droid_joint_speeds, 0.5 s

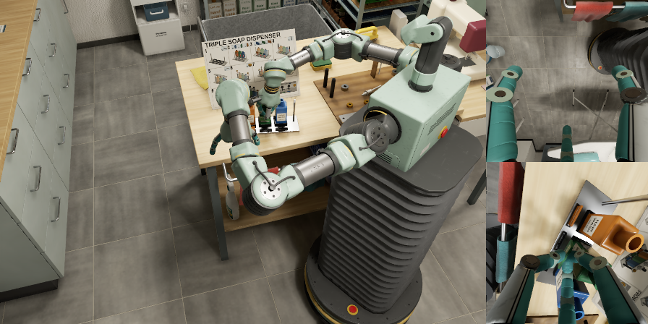R joints 88 -4 -99 69 -126 91 -90, 561 97 101, 19 2 -98, 72 -68 12, 0, tips 0 -11 146, 6 4 146, -5 4 146. L joints 134 85 -106 115 -136 151 -119, 320 466 315, 0 0 -100, 0 -100 0, 142, tips 0 82 147, 71 -41 147, -71 -41 147. Torso joints 433. Base. Camera -341 1022 1231, 51 -44 -74, -69 -72 -4

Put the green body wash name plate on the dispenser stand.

[-0.08, -0.02, -0.04, -0.05, -0.03, -0.08, 0.02, 0.95, 0.000, 0.000, 0.000, 0.000, 0.000, 0.000, 0.000, 0.000, 0.000, 0.00, 0.00, 0.00, 0.00, 0.00, 0.00, 0.00, 0.00, 0.000, 0.000, 0.000, 0.000, 0.000, 0.000, 0.000, 0.000, 0.000, 0.000, 0.000, 0.000, 0.000]
